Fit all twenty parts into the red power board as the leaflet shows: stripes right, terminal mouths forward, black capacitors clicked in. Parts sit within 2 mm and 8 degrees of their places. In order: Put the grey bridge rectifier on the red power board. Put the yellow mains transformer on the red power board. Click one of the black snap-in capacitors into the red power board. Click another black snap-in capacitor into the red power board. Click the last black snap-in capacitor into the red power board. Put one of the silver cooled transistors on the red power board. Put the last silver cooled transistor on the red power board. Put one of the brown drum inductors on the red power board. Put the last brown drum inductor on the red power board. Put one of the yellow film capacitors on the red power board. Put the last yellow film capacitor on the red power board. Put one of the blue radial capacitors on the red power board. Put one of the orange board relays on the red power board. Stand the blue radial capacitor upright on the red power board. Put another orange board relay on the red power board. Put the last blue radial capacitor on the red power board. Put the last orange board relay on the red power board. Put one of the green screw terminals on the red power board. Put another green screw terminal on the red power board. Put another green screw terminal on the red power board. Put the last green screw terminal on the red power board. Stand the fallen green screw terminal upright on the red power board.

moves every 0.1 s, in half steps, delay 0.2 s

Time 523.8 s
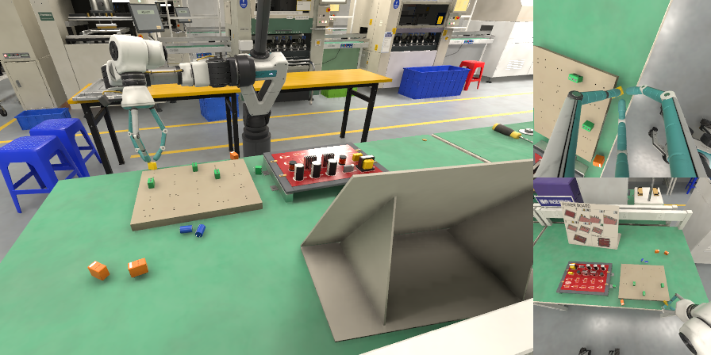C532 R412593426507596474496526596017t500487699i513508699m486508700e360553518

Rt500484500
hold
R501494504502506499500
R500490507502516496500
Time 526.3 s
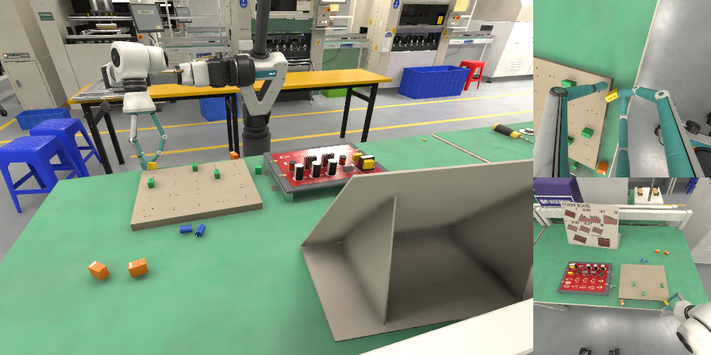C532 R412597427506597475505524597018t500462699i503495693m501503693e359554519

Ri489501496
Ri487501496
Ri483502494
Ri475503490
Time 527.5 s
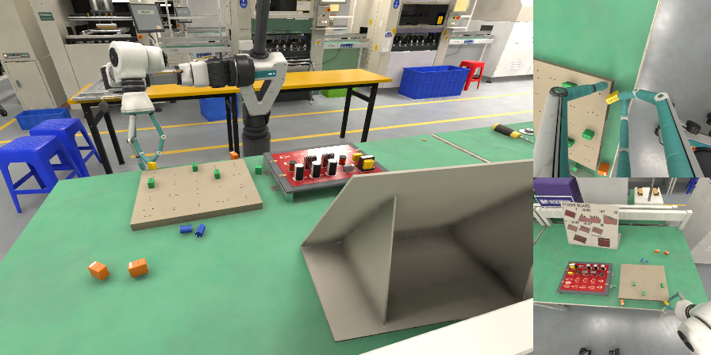C532 R411597426506597476506524597019t500462699i499498693m498507695e360554518

R516488491i473500486
R515488489i473499486
R516486488i474497487
R516486488i475495487
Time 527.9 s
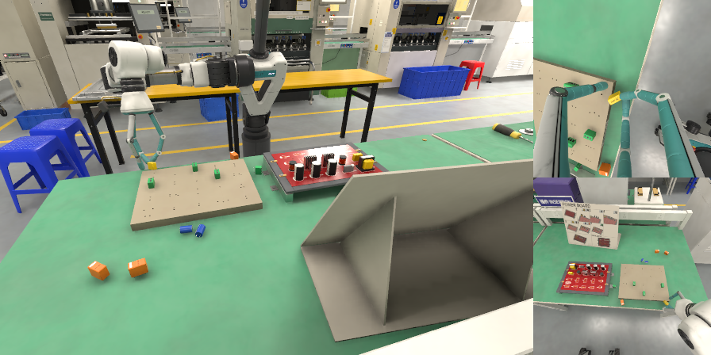C532 R411597425506597476506524597020t500462699i500502693m499510696e360554517

R516486488i476493487
R516486488i477491488
R517486485i478489488
R517484485i480487488
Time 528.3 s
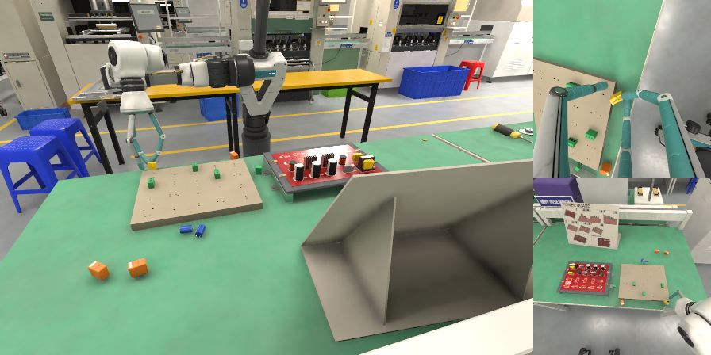C532 R412596424506597476505524597023t500462699i501504694m500512696e361553516

R517486485i479487488
R515486487
hold
hold
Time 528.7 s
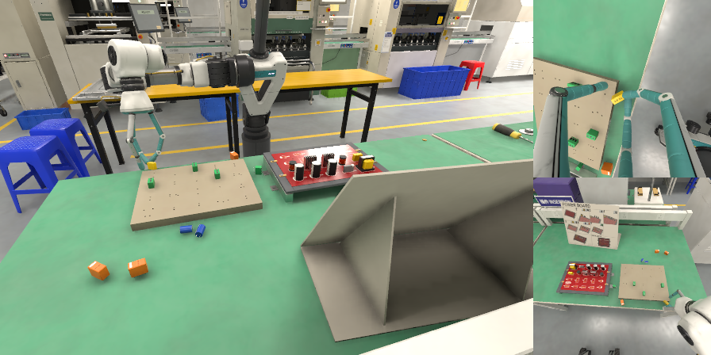C532 R412596424506597476505523597025t500462699i504505695m502513695e361553515

hold
hold
hold
hold
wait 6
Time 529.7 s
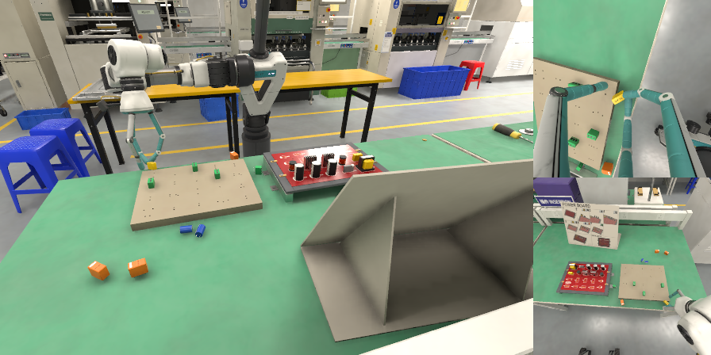C532 R412596424506597476505523597026t500462699i504505695m502513695e361553515

hold
Rt500513500i480490490m477499504
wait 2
Ri481484489m479498502
Ri482481489m494500500
Ri484478489m500501500
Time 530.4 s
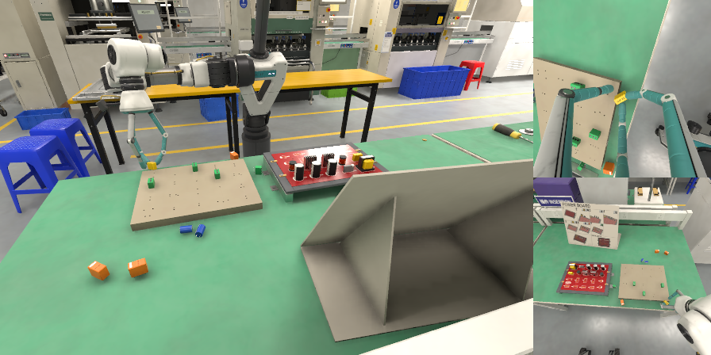C532 R412595423506597476505524597028t500475699i505511696m480512699e362553515

Ri485476489m508501499
Ri486474489m505500500
Ri500497501
Ri508510508m501500500
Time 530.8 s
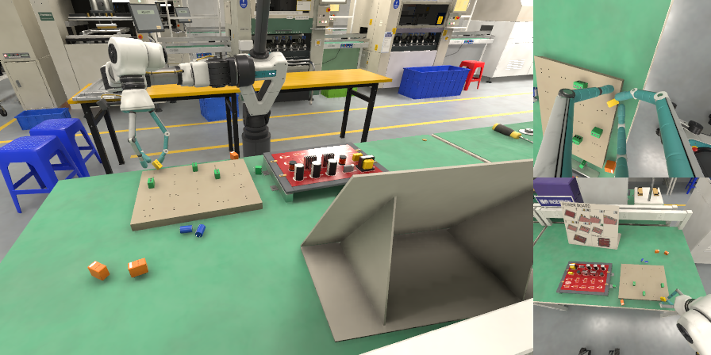C532 R414594422506597475505525597029t500475699i493490686m477512699e362553514

Ri508514509
Ri507511507
Ri506507506
hold
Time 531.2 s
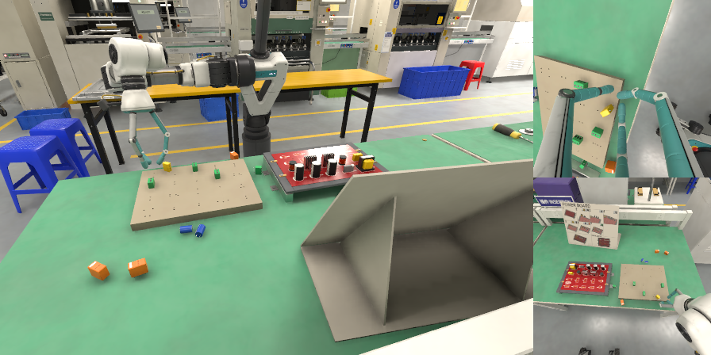C532 R414594422506597475505525597022t500475699i500498694m478512699e362553514

R501490502500504500500t500503500i517510503m502499500
R501478502500510497500
R502470503502528493500m502499500
R504468502506552488500
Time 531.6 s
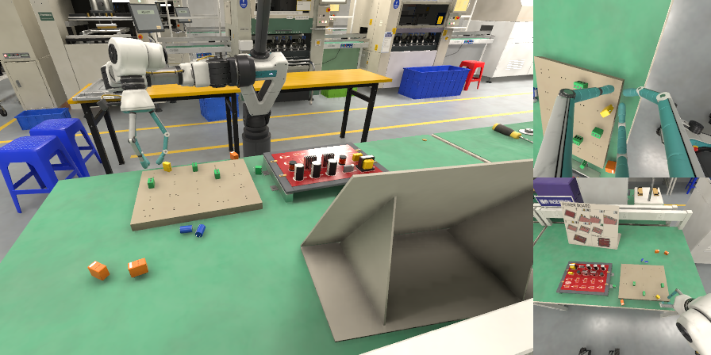C532 R414594422506597475506525597027t500477699i512507699m479512699e362553514

R506472501509576481500
R507474500511596477500
R507476500512606476500
R507478500512612476500e512488476
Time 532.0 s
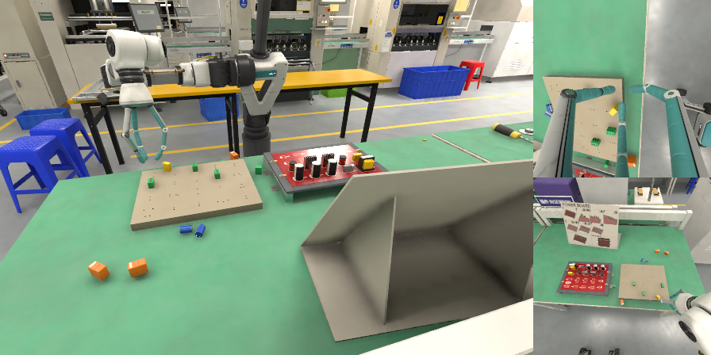C532 R414590422506597477536520591031t500478699i519511700m481511699e363552512

R509480499512614476500
R510482497512616479500
R512484499512616479500
R513486498512616479500
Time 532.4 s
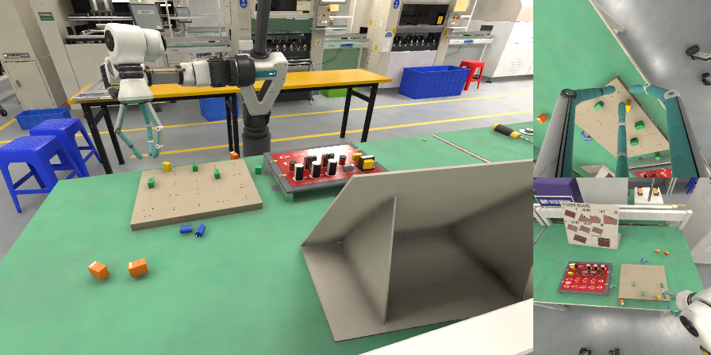C532 R415587421506598480584506554031t500478699i519511700m481511699e365551509

R514486499510618480500
R513486498510618480500e511490482
R516488498510618483500
R515490497510618483500
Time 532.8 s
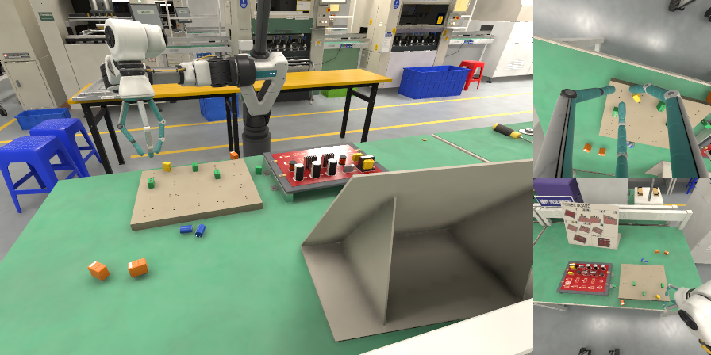C532 R417585421505598483599494492031t500478699i519511700m481511699e367550505

R515492497510618483500
R515494497510618483500
R516494498509618486500
R516494498509618486500
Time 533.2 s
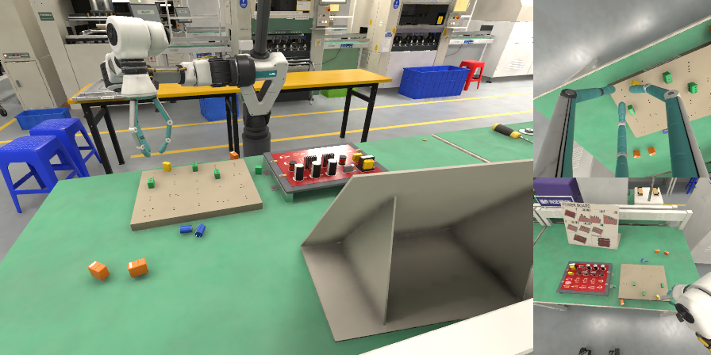C532 R419584420504599486573487433031t500478699i519511700m481511699e369548502

R516494498509618489500e514490482
R515496497509618489500
R515496497507618490500
R516496495507618490500
